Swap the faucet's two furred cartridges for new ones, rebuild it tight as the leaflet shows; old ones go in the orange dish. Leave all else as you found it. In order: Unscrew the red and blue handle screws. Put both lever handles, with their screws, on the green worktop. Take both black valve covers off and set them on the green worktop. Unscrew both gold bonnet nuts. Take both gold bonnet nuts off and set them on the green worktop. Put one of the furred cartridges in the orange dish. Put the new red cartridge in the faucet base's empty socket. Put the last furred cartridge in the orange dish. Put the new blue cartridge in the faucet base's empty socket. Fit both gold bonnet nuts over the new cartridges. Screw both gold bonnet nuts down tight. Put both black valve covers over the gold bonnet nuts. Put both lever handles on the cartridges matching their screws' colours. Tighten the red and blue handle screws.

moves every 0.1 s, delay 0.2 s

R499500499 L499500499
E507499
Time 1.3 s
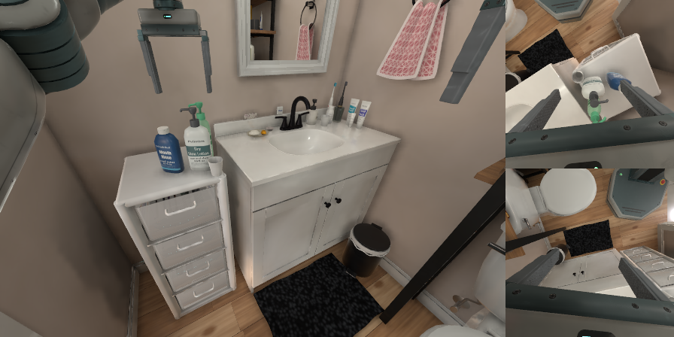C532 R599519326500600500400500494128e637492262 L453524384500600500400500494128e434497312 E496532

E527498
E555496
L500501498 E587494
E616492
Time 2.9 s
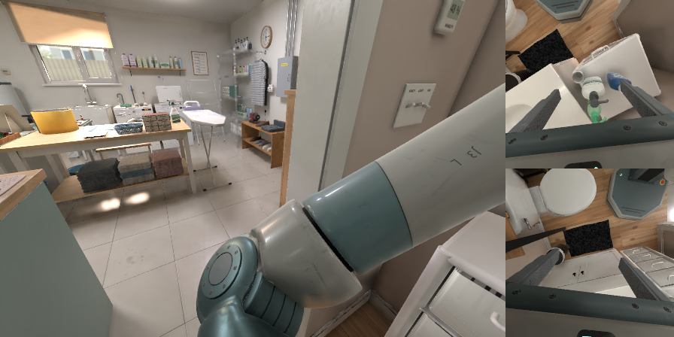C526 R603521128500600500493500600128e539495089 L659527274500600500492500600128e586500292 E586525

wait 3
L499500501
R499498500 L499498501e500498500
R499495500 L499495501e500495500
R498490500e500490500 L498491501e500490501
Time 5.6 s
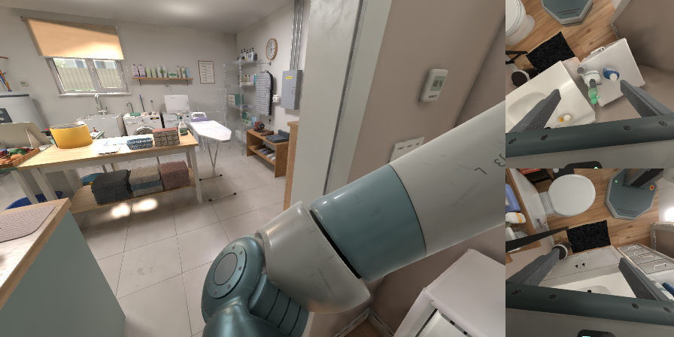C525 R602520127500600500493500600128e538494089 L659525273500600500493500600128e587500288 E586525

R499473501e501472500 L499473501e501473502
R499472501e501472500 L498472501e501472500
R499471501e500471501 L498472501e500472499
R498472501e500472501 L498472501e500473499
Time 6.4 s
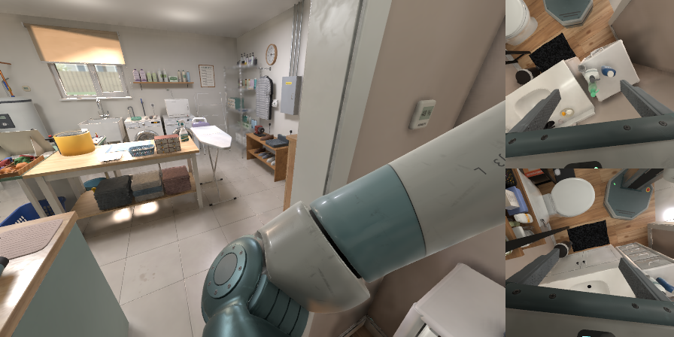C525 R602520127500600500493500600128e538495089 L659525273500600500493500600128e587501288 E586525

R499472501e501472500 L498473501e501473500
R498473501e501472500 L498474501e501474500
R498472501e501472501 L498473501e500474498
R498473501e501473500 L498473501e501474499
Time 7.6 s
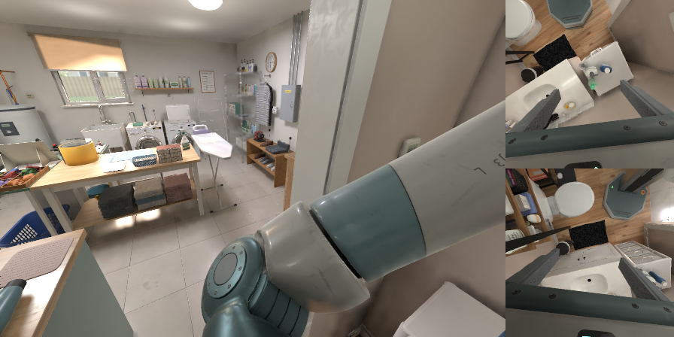C525 R602520127500600500493500600128e538494089 L659525273500600500493500600128e587500289 E586525

R499485501e500481498 L499485501e500480508
R499489501e500487499 L498490501e500486504
L498494501e500494500
hold
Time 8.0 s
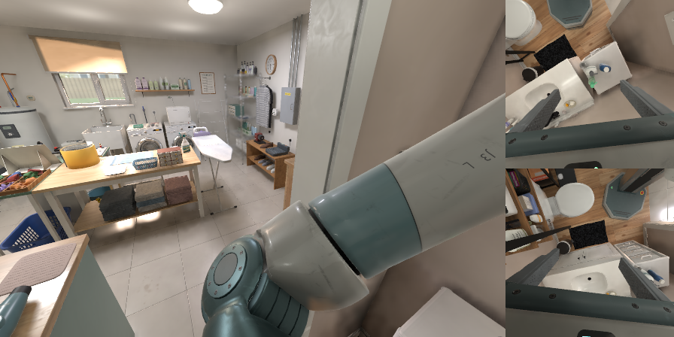C525 R602522127500600500493500600128e538495088 L659527273500600500493500600128e587500292 E586525

hold
R498499501
hold
hold
hold
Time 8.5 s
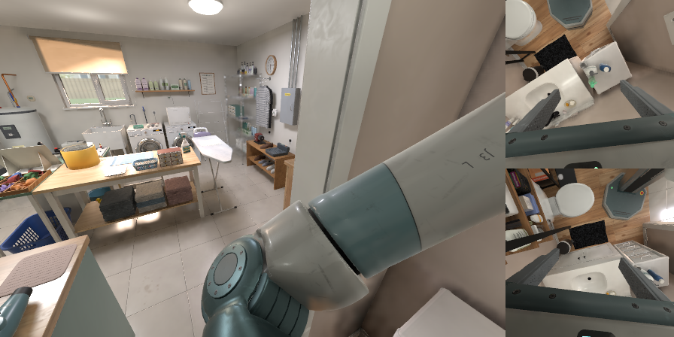C525 R602522127500600500493500600128e538495089 L659527273500600500493500600128e587500291 E586525

R515505507487500496460e515493513 L502509487498498500460
R533510514475501492460 L507519472495497501460
R555517526464500486460 L511532457491495502460
R571521536462500480460e539468559 L513541448488494504460
R581524545469499472460e539474559 L510549438483494506460
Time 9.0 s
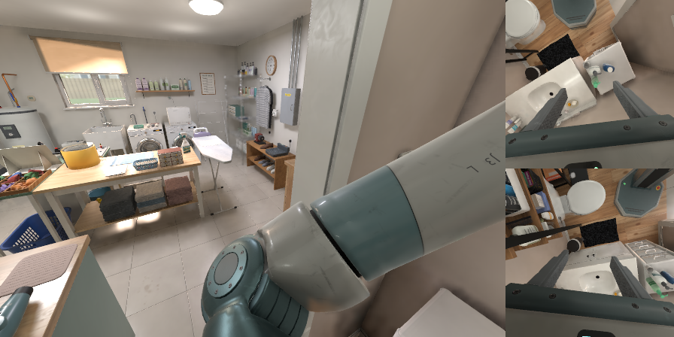C525 R611524130507597478495522597080e545490097 L662532265499600496490504599088e589503289 E586525

R585526552481499467488e541487549 L506553428479494508465
R585528557501500465500e545510525 L502555422473494511500
R584531562521502466500 L498556418469493513500
R582536568542506471500 L495557417463493516500
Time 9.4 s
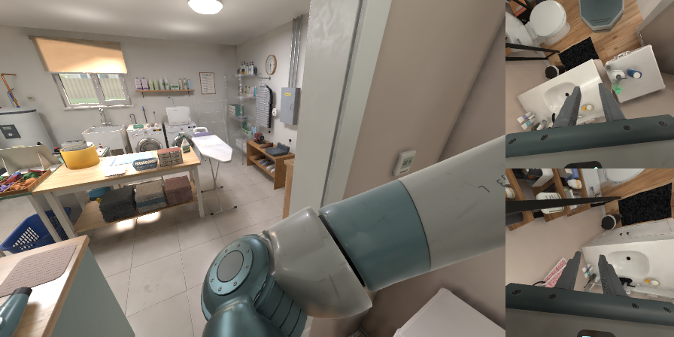C526 R643534148540580455510545589038e559484113 L665552239490595470481528594039e595513287 E586525

R580539575557509477500 L491557417460493519500
R575539581567509486500e540558476 L486553419456492521500e522580532
R571538584571508494500e541566477 L483549423455491523500e517589533
R564537582572506501500e542573481 L480542431455489524500e511596535
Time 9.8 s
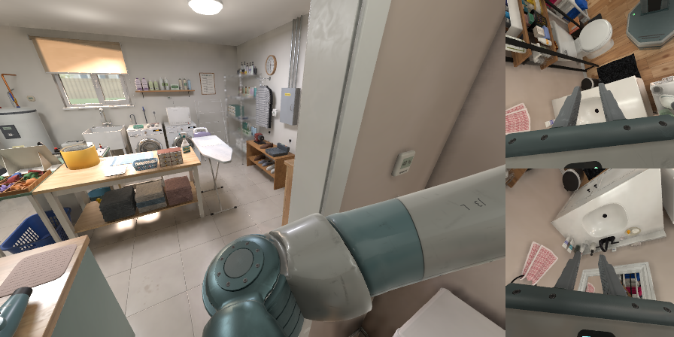C526 R666546170557582494523492597038e573499110 L662569215477573436467556576039e603534296 E586525

R558536579570505506500e528553487 L477536439456488524500e504602533
R547533570566505510500e539584489 L475530450459486523500
R536528560563506513500e537594490 L474526459462486522500
R525527552561507518500e534606490 L473523468464485522500
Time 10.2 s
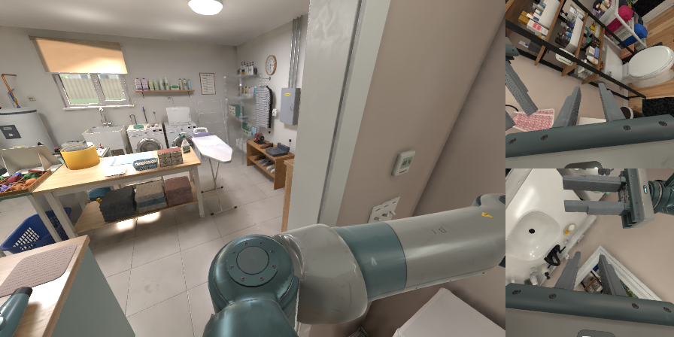C525 R686559197554567550531428562038e585518107 L655582192473527407441572538039e605566307 E586525

R516527543561507524500 L472521475467485522500
R507525535557506528500 L471521483469485523500e464603510
R495522528553504532500 L469521493470486523500e455602505
R487521523552501535500 L467522502471487524500e444604498
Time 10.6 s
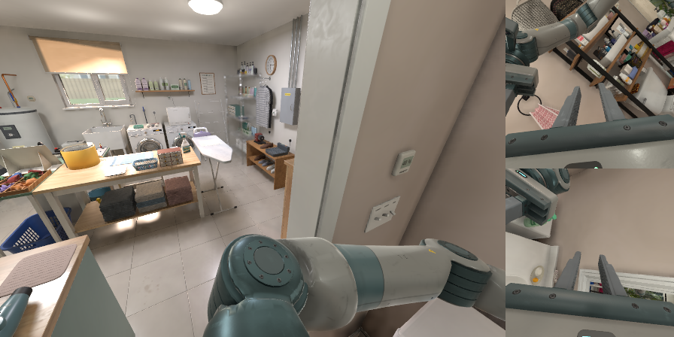C525 R692568214546535582555416505038e595550105 L646589182488485402421561500039e597599312 E586525

R479520516551499537500 L467523510472488524500
R473519509550496538500 L467523517473489524500
R467518502548495538500 L467523526474489524500
R461517497547493536500 L466523536475489522500
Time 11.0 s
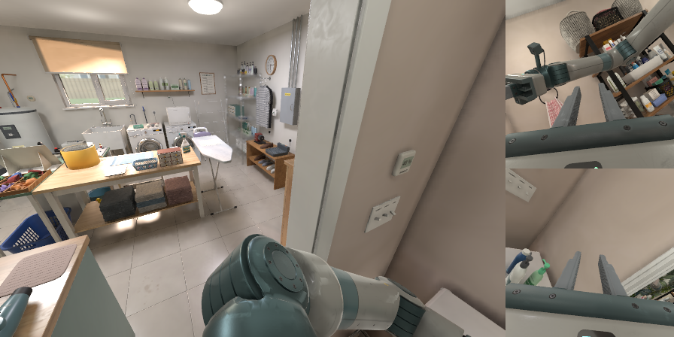C526 R687575221538502593583455467038e595582105 L636597184511455412409532473039e578633311 E586525

R456518493546492535500 L466523544476489521500
R451519488544491533500 L466524553477489520500
R446520482542491532500 L467524560478488519500e396548491
R441521479541490530500 L466523567479487518500e394537492
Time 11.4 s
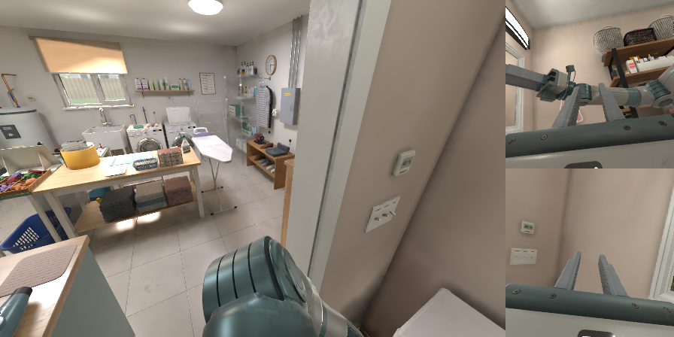C526 R673581221536469588593512466038e584614108 L626604197534439429410499457039e547658308 E586525

R438524476540490529500 L466522571479485517500e393527490
R436526475539491527500 L466521573480484516500e394518487
R434527473538492524500 L468520575481483514500e398510483
R432528471537494522500 L468518575483483513500
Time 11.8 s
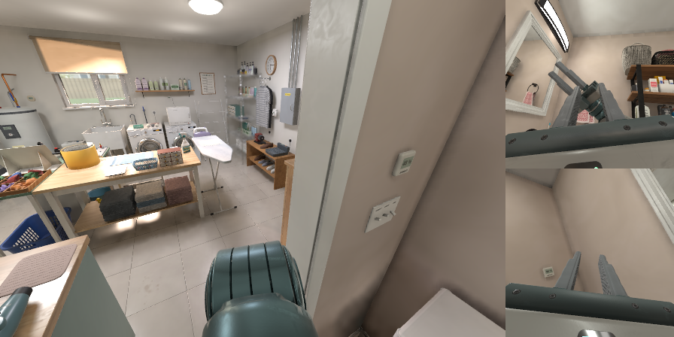C526 R651590213543444571582557495038e560642113 L614613222560435454422467446039e512668306 E586525

R431529469536497520500e394554536 L470517576484482512500e406496472
R431531466535500519500 L470516576485482511500e410491461
R431532464535504518500 L471515575486481510500e415486449
R432534462535509518500 L471513571488481508500e425482444
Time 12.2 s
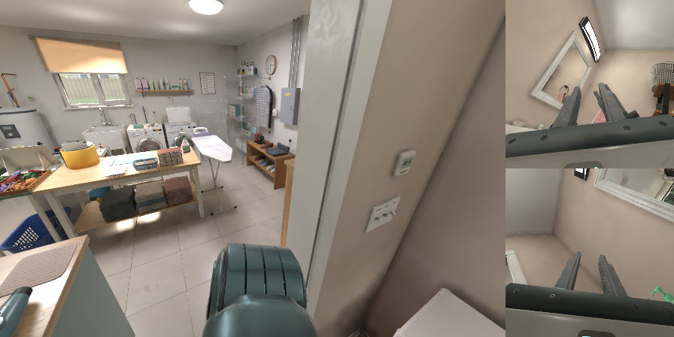C526 R628600203556432547566571524038e526661123 L605618247576439478440447441039e480668299 E586525

R433536462534513519500 L471512568489481508500
R438535463531517520500 L471511564490482506500
R444533466528519521500 L472510559492482505500
R460523475520515516500 L480508543495487503500
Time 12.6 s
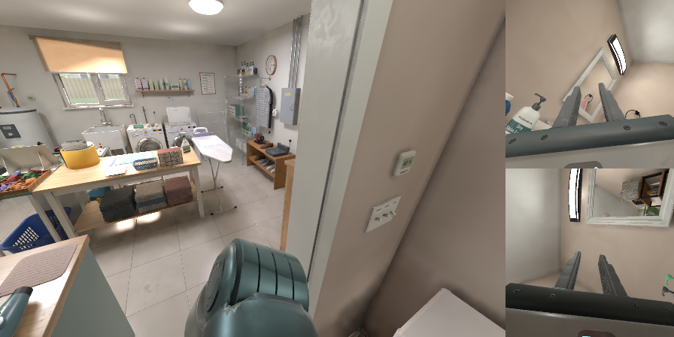C525 R609610193573434517556572540038e484666146 L597622267583444499456436438039e458662283 E586525

R478514485 L489505525497492502500
R493506494504504503500
hold
hold
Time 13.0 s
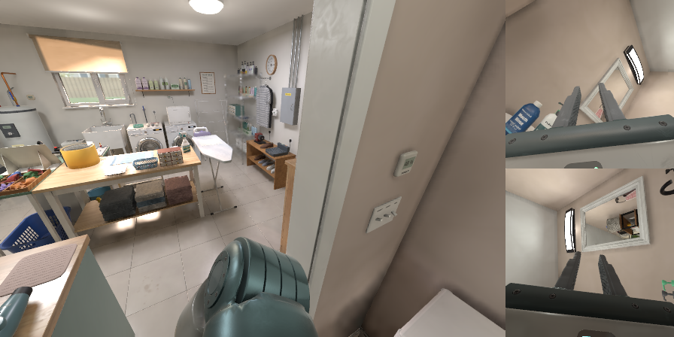C526 R599615186583444496551573546038e463661163 L592624278584447510465431436039e451658277 E586525

R499501500
hold
hold
R500502500
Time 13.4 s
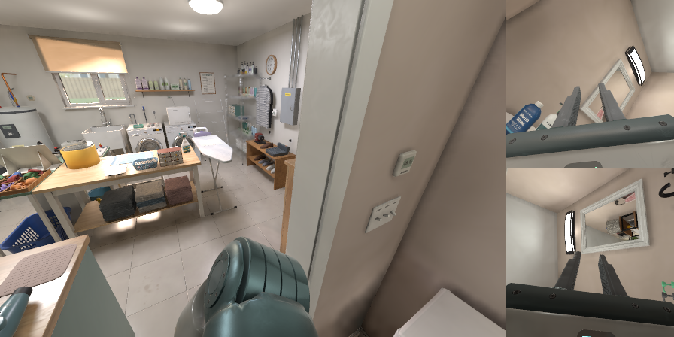C526 R599616186583444495552572546038e463661164 L592624278584447511465431436039e451658276 E586525

hold
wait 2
E496500
E480502
E453506
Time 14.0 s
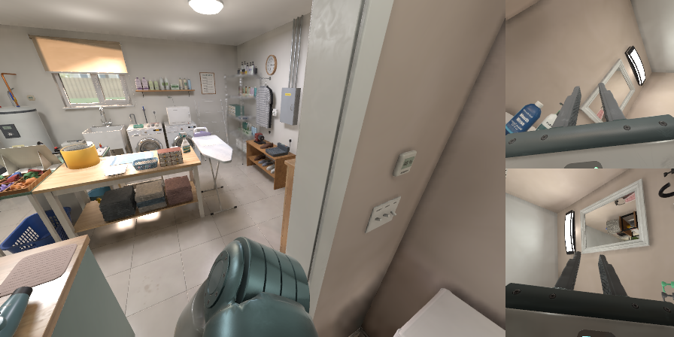C526 R599616186583444495552572546038e463661164 L592624278584447511465431436039e451658276 E586525

E421509
E391513
E366516
R499501500 E349518
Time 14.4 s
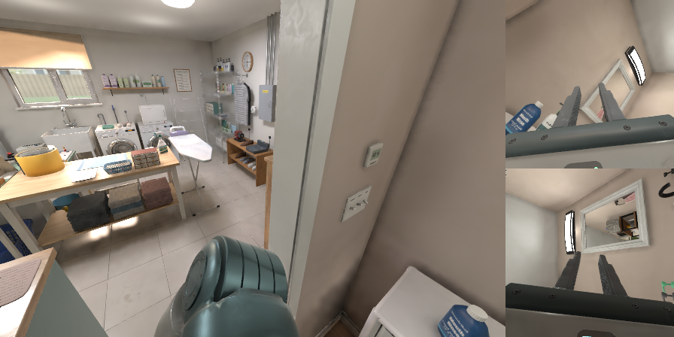C527 R605615208582444513541572556038e477660158 L578623296580447529480431430039e441657264 E574526

E340519
E341518
E350517
E369515
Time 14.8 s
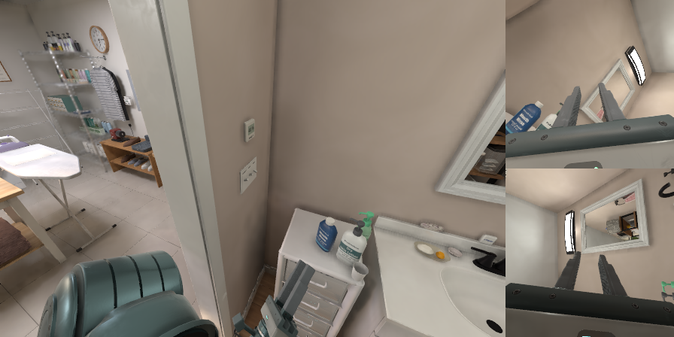C531 R594613274558444559500572569038e521658157 L520621329547447571525431432039e429656221 E537531

E395512
E427509
hold
hold
